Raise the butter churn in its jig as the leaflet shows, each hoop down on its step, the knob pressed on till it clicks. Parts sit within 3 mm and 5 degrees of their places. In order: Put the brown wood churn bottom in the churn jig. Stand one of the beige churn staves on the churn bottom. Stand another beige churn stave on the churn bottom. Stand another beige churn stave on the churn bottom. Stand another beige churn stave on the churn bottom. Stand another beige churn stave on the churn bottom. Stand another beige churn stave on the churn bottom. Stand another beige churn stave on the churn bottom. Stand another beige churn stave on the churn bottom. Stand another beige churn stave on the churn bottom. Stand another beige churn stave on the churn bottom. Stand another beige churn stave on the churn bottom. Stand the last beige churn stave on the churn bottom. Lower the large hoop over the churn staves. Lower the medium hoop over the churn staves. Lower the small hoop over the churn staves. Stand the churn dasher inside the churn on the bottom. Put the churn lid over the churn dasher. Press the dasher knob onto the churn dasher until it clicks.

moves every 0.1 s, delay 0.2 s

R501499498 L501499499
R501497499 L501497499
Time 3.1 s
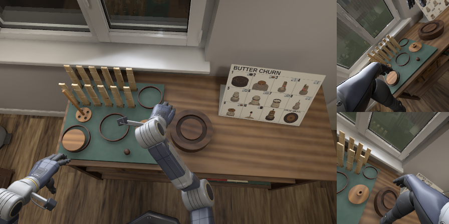C567 R486720328500600500526500596096t515488623i521606624m504606625r487607622l472604602e520721262 L396731280500600500474500404096t515512623i521394624m504394625r487393622l472396602e357730206

R501493499e500493500 L501493498e500494500
R500487498e500487500 L500487498e501488500
R501481498e500482500 L500481498e500482500
R501476498e499478501 L501476499e498477502
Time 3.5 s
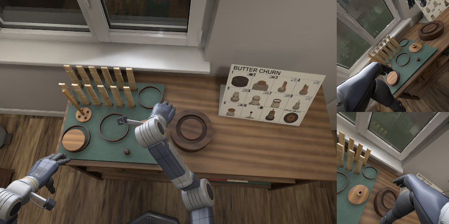C567 R486718328500600500526500596096t515488623i521606624m504606625r487607622l472604602e520720262 L396728280500600500474500404096t515512623i521394624m504394625r487393622l472396602e357729206

R501474498e498476501 L501474499e498476504
R501477499e499478500 L501477499e499479502
R501480499e500480500 L501479498e500480500
R501480499e500480500 L501479498e500480500
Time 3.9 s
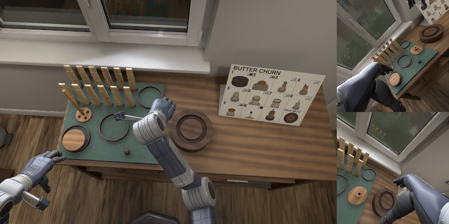C567 R486708328500600500526500596096t515488623i521606624m504606625r487607622l472604602e520711262 L396718280500600500474500404096t515512623i521394624m504394625r487393622l472396602e357719207

R501479498e500479500 L501479498e500480501
R501478498e500479500 L501479499e500480501
R501478498e500479500 L501479499e500479500
R500478498e499478500 L501478499e500479501
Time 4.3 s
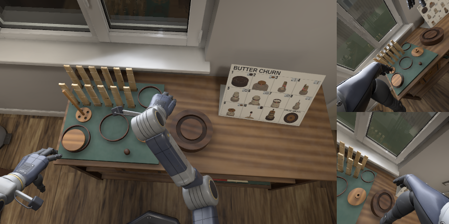C567 R486699328500600500526500596096t515488623i521606624m504606625r487607622l472604602e520702262 L396709280500600500474500404096t515512623i521394624m504394625r487393622l472396602e357710207

R500478498e499478500 L501477498e500479501
R501478499e500479500 L501478498e500479500
R501479499e500479500 L501479498e500479500
R501479498e500479500 L501479498e500479501
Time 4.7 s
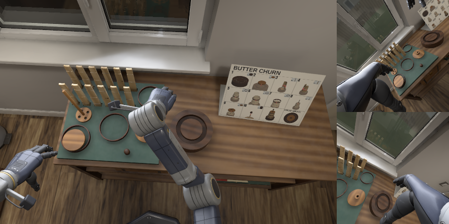C567 R486689328500600500526500596096t515488623i521606624m504606625r487607622l472604602e520692262 L396700280500600500474500404096t515512623i521394624m504394625r487393622l472396602e357701207

R501481498e500481500 L501481499e501481499
R501486498e501485499 L501486499e503486498
R501492499 L501492498e502493498
hold
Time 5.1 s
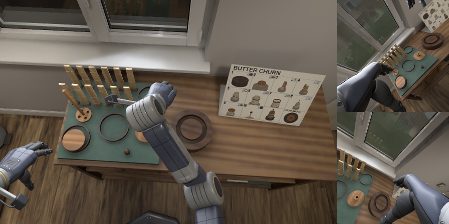C567 R486681328500600500526500596096t515488623i521606624m504606625r487607622l472604602e520683262 L396692280500600500474500404096t515512623i521394624m504394625r487393622l472396602e357692207

hold
hold
R501499498
hold
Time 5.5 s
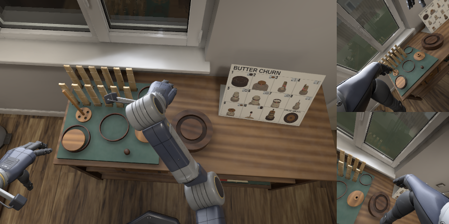C567 R486680328500600500526500596096t515488623i521606624m504606625r487607622l472604602e520681262 L396691280500600500474500404096t515512623i521394624m504394625r487393622l472396602e357690206

B502503500
B507512498
B514523497
B521534495
B527543494
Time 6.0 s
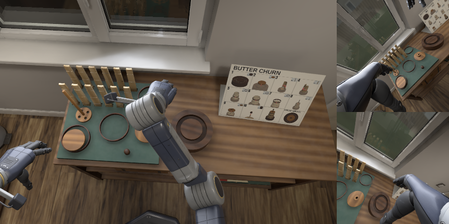C567 R486680329500600500527500596096t515488623i521606624m504606625r487607622l472604602e519681263 L396690281500600500474500404096t515512623i521394624m504394625r487393622l472396602e356690208

B531549493
B532551493
B532551493
B530549493
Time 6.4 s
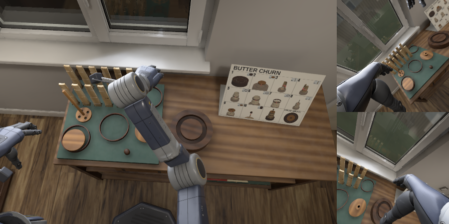C567 R471680348500600500529500596096t515488623i521606624m504606625r487607622l472604602e502681282 L380691302500600500472500404096t515512623i521394624m504394625r487393622l472396602e338690231

B527543494
B522535495
L502498497 B516525497
B508515498
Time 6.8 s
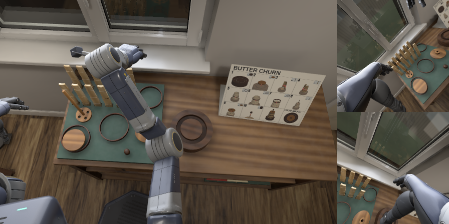C567 R459680364500600500530500595096t515488623i521606624m504606625r487607622l472604602e491681295 L368691319500600500470500405096t515512623i521394624m504394625r487393622l472396602e326690246

hold
hold
hold
hold
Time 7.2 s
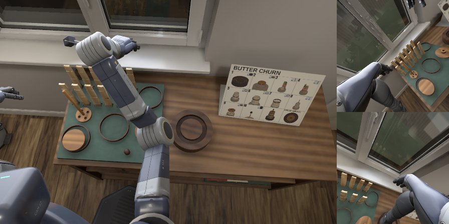C567 R454680370500600499531500595096t515488623i521606624m504606625r487607622l472604602e486681301 L362691327500600499469500405096t515512623i521394624m504394625r487393622l472396602e320690254

hold
hold
hold
hold
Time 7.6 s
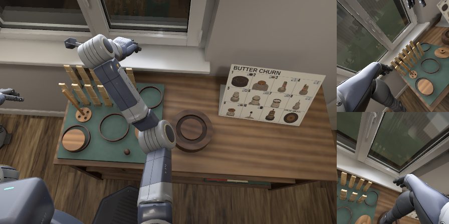C567 R455680369500600500531500595096t515488623i521606624m504606625r487607622l472604602e486681301 L363691326500600500469500405096t515512623i521394624m504394625r487393622l472396602e321690254

hold
hold
hold
Ri498500500m500488501r500494501l500499500
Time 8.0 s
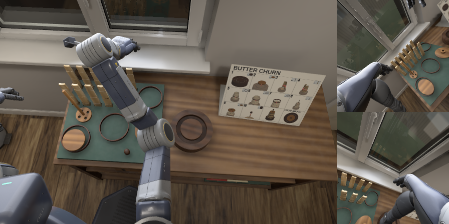C567 R455680369500600500531500595096t515488623i521606624m504606625r487607622l472604602e486681301 L363691326500600500469500405096t515512623i521394624m504394625r487393622l472396602e321690253

Ri496500500m500457488r500467498l502482507
Ri495500500m502441464r502438474l505451500
Ri496500500m502454454r502443453l507437475
Rm502478464r503467451l505454453
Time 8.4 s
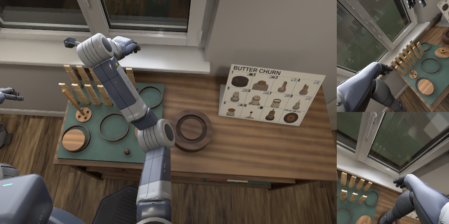C567 R455680369500600500531500595095t515488623i519606624m504591625r487597623l472600604e486681301 L363691326500600500469500405096t515512623i521394624m504394625r487393622l472396602e321690254

R501499498r502492471l503482460
Rm500498493l500499479
Rm500500495l501500496
Rr500501495l501501496
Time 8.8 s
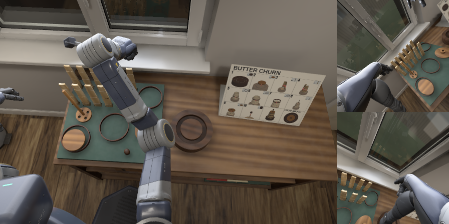C567 R455680369500600500531500595071t515488623i515605624m506543578r490540571l478538564e486681301 L363691326500600500469500405096t515512623i521394624m504394625r487393622l472396602e321690253

Li498500500m500512501r500507501l500501500
Rr500501497l500500498 Li496500500m500543488r500533498l502518507
Li495500500m501559464r502562474l505549500
Li496500500m502546454r502556453l507563475
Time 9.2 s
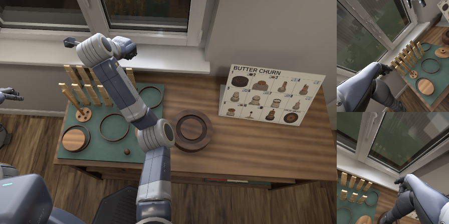C567 R455680369500600500531500595072t515488623i515605624m506544574r490540567l479539560e486681301 L363691326500600500469500405096t515512623i521394624m504396626r487394622l472396602e321690253

Lm502522464r503533451l505546453
Rl500501500 Lm501505484r502508471l503518460
Lm501502493l500501479
Lm500500495l501500496
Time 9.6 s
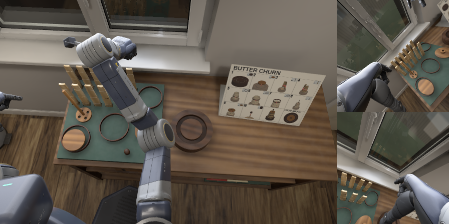C567 R455680369500600500531500595072t515488623i515605624m506544574r490541566l479538560e486681301 L363691326500600500469500405072t515512623i516395624m506455582r490459580l478461582e321690253

R496503495500499501500t500507502i500488502 L501504499500498498500t500493501i500512501r500499496l501499496
R486511488501497503500t500512501i500483501 L501514500499494494500t500488501i500517501
R474519481502494506500t500511501i500485501 L500527501497490490500t500488501i500515501l500499498
R465526475502492508500t500511500i500489500 L499542501497485485500t500487500i500513500
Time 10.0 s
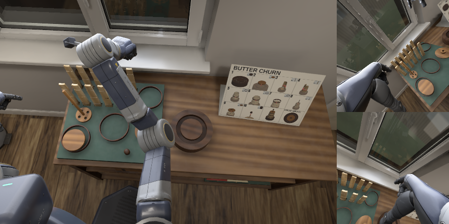C567 R454681369500600500530500595070t515489623i515603624m506544574r490541566l479539560e486682301 L363691326501600500470500404069t515511623i515397624m506456575r490460570l479462562e321691253

R460529472502491509500t500510500i500488500 L499552502498482482500t500487500i500513500e552555474
R459530470502491509500t500512500 L500556501499482483500t500487500i500506500e567556475
R460530471502491509500t500511500i500495500 L501557500500485486500t500489500i500505500
R460530471501491509500t500501500i500497500 L502557500500488489500t500492500i500509500m500500499r500500499l500500499
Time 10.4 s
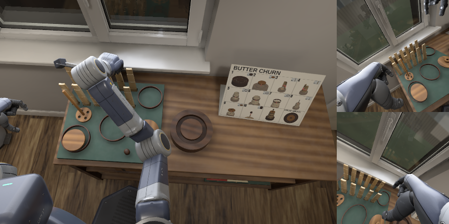C567 R439691360489599502520500598045t515503625i515584626m506544574r490541566l479539560e483694295 L363709327523597498491500400043t515495624i515417625m506456574r490459567l479461560e336709244

R460530472500491510500t500499500i500499500 L502556501501492492500t500498500i500502500m500501500l500501500
R459531472500491510500t500503500 L501556501501495496500t500493499i500508499l500500499e544508485
R459533472500491509500t500504500 L500557499t499500500i500497500m500500501l500500501e522497480
R461536473500492509500t500505500 L500558497500499500500t500501500e510494481
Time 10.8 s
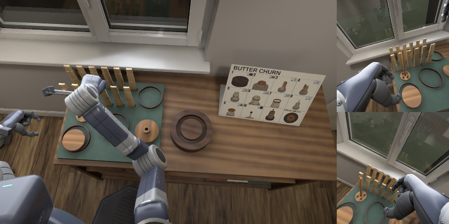C567 R421705347475597501506500600035t515510625i515578625m506544574r490541566l479539560e479707286 L364734328541591504509500400028t515484624i515426625m506456574r490460566l479461559e368725237

R465541476500493508500t500507499i500492499r500500499l500500499 L500557497e505495487
R472548480500494507500t501520497i502479496m500500497r500500497l500500497 L501554498500500500500t500501500e502497493
R480553486500495505500t500501500i500501500m501500500r500499500l500499500 L501547499
R488558491500497503500i499508501m500500501r500500501l500500501 L501535499
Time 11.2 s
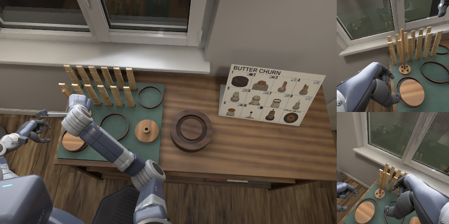C567 R403721336463593497494500600029t515515625i516576625m506544574r490541566l479539560e478717275 L364759328542591505512500401029t515484624i515423625m506457575r490460566l479461560e374724229

R494560495500499502500m500500502 L500522499
R499560497 L500510499
R501559498
R501557499
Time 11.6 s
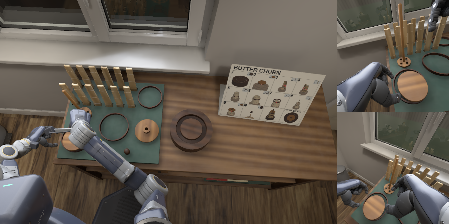C567 R396745332459591495489501599027t515518624i515576625m506544574r490540566l478539560e481724264 L364776328542591505511500401029t515484624i515423625m506456575r490460566l479461560e375724230

R501550500
R502538501501500500500
R503524500 L501499499
R502510499
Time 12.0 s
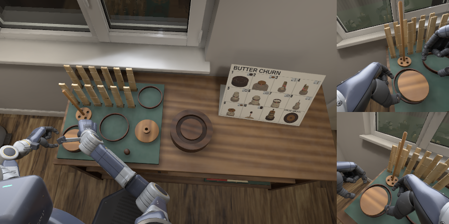C567 R395770332458591495489501599029t515517625i515577625m506544574r490541566l478539560e482727258 L364776328542591505511500401029t515484624i515423625m506456575r490460566l479461560e375724230

hold
hold
hold
hold
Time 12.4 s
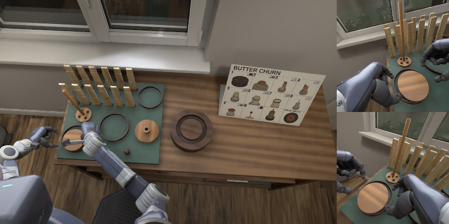C567 R396776332458591495489500599029t515517625i515577625m506544574r490541566l478539560e482727258 L364776328542591505511500401029t515484624i515423625m506456575r490460566l479461560e375724230

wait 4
L501498498
R501499498
hold
hold
R501508499 L501508499
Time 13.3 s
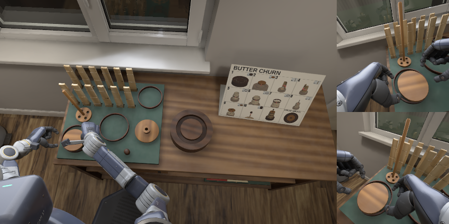C567 R396776332458591495489500599029t515517625i515577625m506544574r490541566l478539560e482727258 L364776328542591505511500401029t515484624i515423625m506456575r490460566l479461560e375724229

R501516499 L502517499
R500519499 L502520499
R500518499e499498505 L502518499
R500516499 L502516499
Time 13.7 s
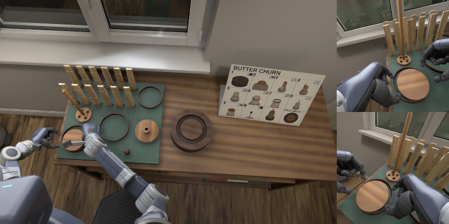C567 R396781332458591495489500599029t515517625i515577625m506544574r490541566l478539560e481727258 L364781328542591505511500401029t515484624i515423625m506456575r490460566l479461560e375724230

R500512500 L502513499
R498506499 L502507499
R497501498 L503502499
R497499498 L504499499
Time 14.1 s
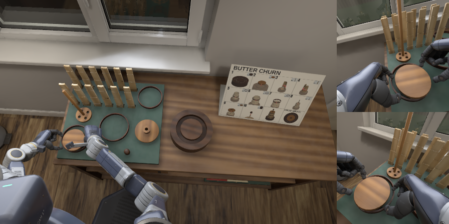C567 R396788332458591495489500599029t515517625i515577625m506544574r490541566l478539560e481726259 L365788328542591505511500401029t515484624i515423625m506456575r490460566l479461560e376725231

R498499499 L504499499
R498500499 L504499499
R497500498 L504499499
R497499498 L504499499
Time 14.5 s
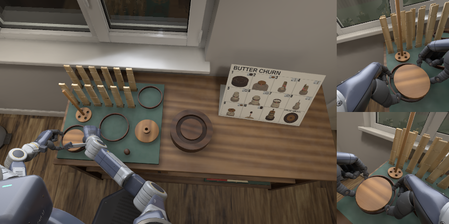C567 R394788332458591495489500599029t515516625i515577625m506544574r490541566l478539560e480726260 L366788328542591505512500401029t515484624i515423625m506456575r490460566l479461560e376725231

R497499498 L504499499
L504500499i500501500
Ri501499500
Ri501498500
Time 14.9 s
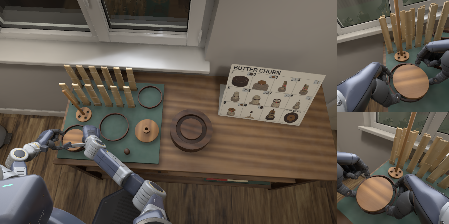C567 R393788332459591495489500599030t514516624i514578625m506544574r490541566l478539560e479726260 L367788328541591505512500401030t514484624i514422625m506456575r490460566l479461560e376725230

Rt502501500 Lt501500500
R498497499 L503498499
R498492499i501498500 L503493499
R498485499 L503486499t502500501i502502501
R499474498t503502500 L504475499i502503501
R503467498t503503500i501498500 L508467500i502503500
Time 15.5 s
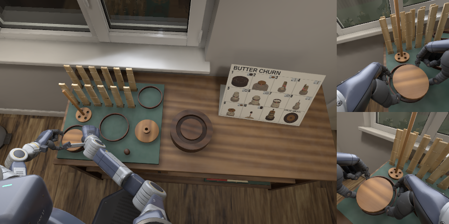C567 R393785332459591495489500599031t514515624i515578625m506544574r490541566l478539560e479726260 L367785328541591505512500401030t514484624i514421625m506456575r490460566l479461560e376724229

R519470499500501501500t504503500 L524470502500502499500i502504500
R537479500500503501500 L541479504500504499500
R549488501500504501500 L553489506500505499500t503498500
R553495502500504500500t504504499i501497500 L559495507500506500500i501504499
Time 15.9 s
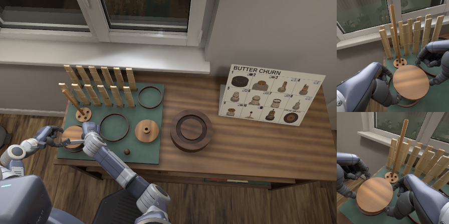C567 R399775332458591496491500600030t514515624i515578625m506544574r490541566l478539560e482727257 L373774329542591505511500401031t514485625i515422626m506456575r490460566l479461560e375723227

R554499502500504500500 L561498507500506500500t502498499
R554499502500505500500t505504500i502497500 L561498507500505499500t502497499
R555499501500505501500 L561498507501505499500
R555499501500504501500t505505500 L560498507501506499500i501503500
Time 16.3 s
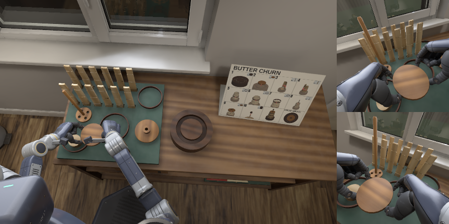C567 R426773334458591499499500600030t514515624i515578625m506544574r490541566l478539560e490732241 L400773333541591501503500400031t515485624i515422625m506456575r490460566l479461560e375724229

R555499501500504500500t505505500 L561498507500506499500t501494500i501506500m500500499r500500499l500500499
R555499501500505500500i501497500 L561499507500506499500t501490499i501510499m500500497r500500497l501500497
R554499501500505500500 L561499507500506499500
R554499502500504500500t504505500 L561499506500505499500t502492499i502509499m500500497r500500497
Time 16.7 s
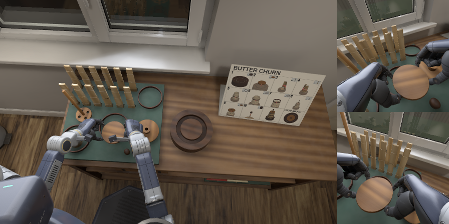C567 R448773335458591502505500600030t515515624i516578625m506544574r490541566l478539560e491733234 L421773336541591498496500400030t514484624i514422625m506456574r490460565l478461560e376726234

R554499502500504500500 L561499506501505499500t503496500i502505500m500500497r500500497l501500497
R553499501500505500500i500496500 L561500506501506499500t503498500i501504500m500500497
R553499501500505500500 L560500506500506499500t503500500i501502500m500500497r500499498l500500498
R553499502500504500500t505505500 L560499506500505499500t503500500i501502500l499499499
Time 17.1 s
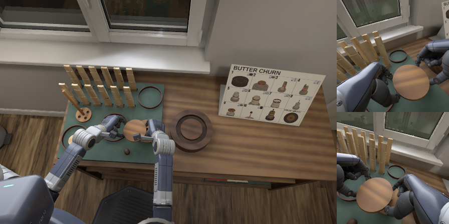C567 R472772337458591505512500599030t515516624i516578625m506544574r490541566l478539560e489733230 L446773339541591495489500401027t513481624i514423625m506456570r490460562l479461556e380731247

R554500502500504501500t505506500 L560498506500505500500t503501500i501501500m501500500r499499500l500499500
R554500502500505501500 L560498505500505500500m500500502r499500502l500500501
R554500503500505500500 L561497505501505499500i501500500l500500502
R554499503500505500500 L561497505501506499500m500500503r500501502l500501502
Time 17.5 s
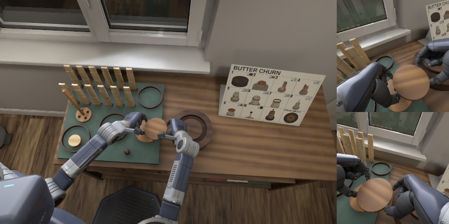C567 R496772338458591508519500598030t515516625i515578626m506544574r490541566l478539560e491733233 L470773343541591492481499402028t513483624i514423625m507456568r490459560l479460555e387733263

R554499502500505500500 L560497505500506499500t503500500m500500502r500500502
R553501502500505500500 L559498505500505499500t503498500i501504500
R548504502500504500500i501495499 L556502505501505499500t503496500i502507500m500500499r500500499l501500499
R541508502500503500500 L548506504501504499500t503494500i502509499m500500497r500500497l501499498
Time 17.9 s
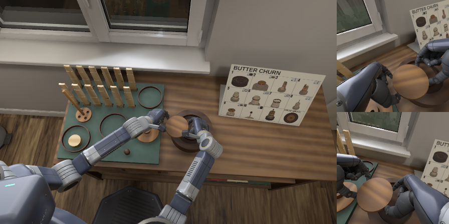C567 R521772339459591512527500596029t515516625i515578626m506544574r490541566l478539560e496731240 L495773346540591489474499403030t513483624i514421625m507456571r490459563l478461557e401730279

R524513501500502500500t505505499 L531511501500503499500t502493500
R508516500 L514513499t502495500i502506500m500500497r500500497l500499498
R498511500t505506499 L504508498t502497500i502504500m500500497r500499498l500499498
Lt502499500i501503500m500500499r500499499l500500499
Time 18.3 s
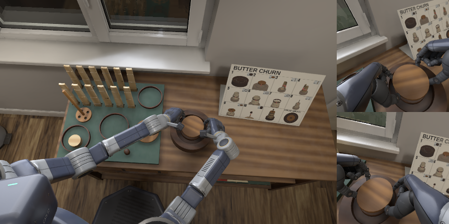C567 R537777340460591513531500595030t515516624i515577625m506544574r490541566l478539560e503729247 L512778348539591487469499405028t513483624i514423625m506456569r490459561l479460555e415722289

L502498497i501503500m500500501r500500501l500500501
Ri501496500 Lt502500500i501502500m500500503r500500502
Lr500500503l501501502
Lt503500500m500500503r500500502l501501502
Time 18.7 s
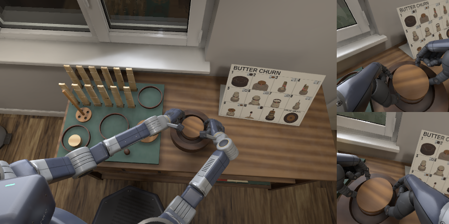C567 R537779340460591513531500595029t515516624i515577625m506544574r490541566l478539560e504729247 L512780348539591487469500405029t513483624i514422625m506456568r490459560l478460555e416722289

Li502502500r500501502l501501502
Lt503501500m500500502
Lt502500500r500500501l500500501
Lt502497500i502505500
R496500500t504507500 L502499498t502492499i502509499m500500498r500499498l500499499
R495504499 L501502497t502491499i502510499m500500497r500500497l501499498
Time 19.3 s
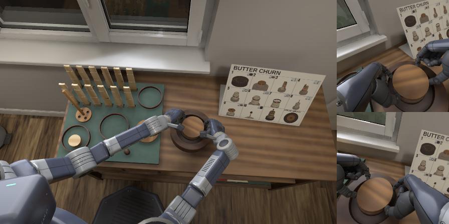C567 R537779340460591513531500595029t515516624i515577625m506544574r490541566l478539560e504729247 L512780348539591487469500405030t513484624i514421625m506456572r490460563l479461557e416722289

R494507498 L500505497t502493499m500500497r500500497
R494508498i502495500 L500506496t502496500i501506500m500500497r500500497l500499498
R495507499 L501505497t503499500i501504500m500500497l500500498
R495507499 L501504497t503500501i501503500r500499499
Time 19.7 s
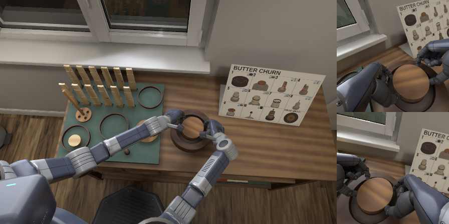C567 R537781340460591513531500595029t515516625i515578625m506544574r490541566l478539560e503729247 L511781348539591487469500405026t513481624i514423625m506456569r490459561l479460556e416722289

R496506500i501495500 L502503497i501502500m500500501r500500501l500501500
Lt503500500i501501500r500500502l500500502
R495500500500500500500i501494500 Lt503500500m500500503r500500503
Li501500500m500500503l501500502
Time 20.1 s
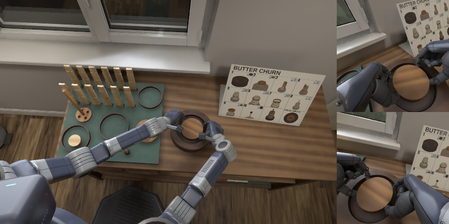C567 R537784339460591513531500595029t515517625i516578626m506544574r490541566l478539560e503729247 L511784348540591487469500405028t513483624i514423625m507456566r490459559l479460554e416722289

Rt504506499 Lt503501500m500500503r500500502l501501502
hold
Rt504505499i500494499 L501500498m500500502r500501502
R496500500 Lt502497500i501503500m500500501
